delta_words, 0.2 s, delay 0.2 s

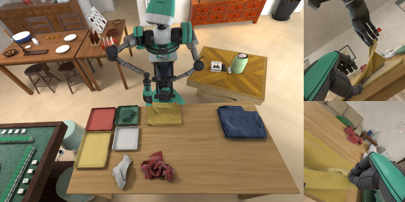R -104 993 766, 1 97 -26, 2 -26 -97, 0, tips 16 45 124, 22 48 125, 4 52 127, -13 47 122, -28 49 110. L -3 1065 834, -18 50 -85, 11 87 49, 40, tips 15 -20 124, 21 -74 126, 4 -75 125, -12 -74 122, -27 -76 110. Base. Camera 1108, -7 79 61, 100 9 0

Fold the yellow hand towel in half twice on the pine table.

R right 0t502521491i498490495m501489494r500500500l500500500 L left 2 near 8 open 1t500500500l500500500 B500500500
